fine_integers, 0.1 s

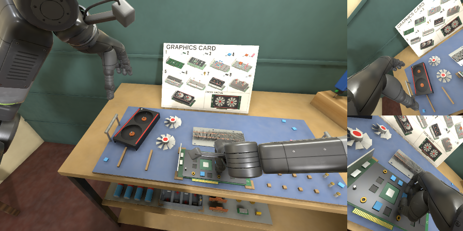R 461 -85 16, 0 0 -100, 100 1 0, 5, tips 18 32 106, 19 60 108, 6 45 63, -10 42 56, -22 41 51. L 488 209 302, 0 0 -100, -100 0 0, 96, tips 15 12 123, 21 -106 124, 4 -106 125, -13 -107 122, -28 -104 102. Base. Camera 146 13 516, 73 12 -68, 14 -99 -2
46058,-8507,1628,22118,22281,12,533,1767,3206,10618,1851,5988,10751,621,4491,6304,-1049,4226,5599,-2175,4140,5112,48837,20901,30245,22203,-22199,-15,9600,1503,1197,12309,2111,-10565,12424,398,-10618,12530,-1256,-10691,12154,-2816,-10436,10223,0,0,0

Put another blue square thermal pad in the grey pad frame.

45861,-8522,1618,22123,22281,5,465,1766,3376,10612,1839,6057,10781,624,4425,6297,-1073,4255,5562,-2129,4137,5112,48845,20907,30244,22209,-22207,-20,9600,1502,1197,12309,2111,-10565,12424,398,-10618,12530,-1256,-10691,12154,-2816,-10435,10223,3,2,1
